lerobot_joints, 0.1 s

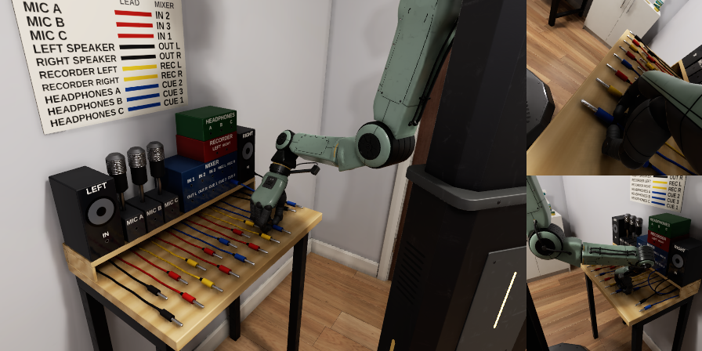R joints -18 4 77 34 -95 -112, 365 204 -2, 0 -1 -100, -63 78 -1, 4, tips 23 39 128, 24 74 130, 8 52 90, -14 48 80. Torso joints 789. Base. Camera -464 469 539, 88 -25 -39, -27 -96 2
{"j1.pos": -17.9, "j2.pos": 4.0, "j3.pos": 76.6, "j4.pos": 34.0, "j5.pos": -94.6, "j6.pos": -112.3, "grip.pos": 4, "thumb_x.pos": 22.7, "thumb_y.pos": 39.4, "thumb_z.pos": 128.4, "index_x.pos": 24.1, "index_y.pos": 73.6, "index_z.pos": 130.3, "middle_x.pos": 7.9, "middle_y.pos": 52.3, "middle_z.pos": 89.7, "ring_x.pos": -13.7, "ring_y.pos": 48.2, "ring_z.pos": 79.6, "t1.pos": 789.4, "forward.pos": 0.0, "left.pos": 0.0, "turn_left.pos": 0.0}

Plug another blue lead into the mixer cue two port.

{"j1.pos": -17.9, "j2.pos": 4.0, "j3.pos": 76.6, "j4.pos": 34.0, "j5.pos": -94.6, "j6.pos": -112.3, "grip.pos": 2, "thumb_x.pos": 22.2, "thumb_y.pos": 41.9, "thumb_z.pos": 128.4, "index_x.pos": 24.1, "index_y.pos": 70.6, "index_z.pos": 130.3, "middle_x.pos": 7.9, "middle_y.pos": 52.4, "middle_z.pos": 89.9, "ring_x.pos": -13.7, "ring_y.pos": 48.5, "ring_z.pos": 79.3, "t1.pos": 789.4, "forward.pos": 0.1, "left.pos": 0.0, "turn_left.pos": 0.0}
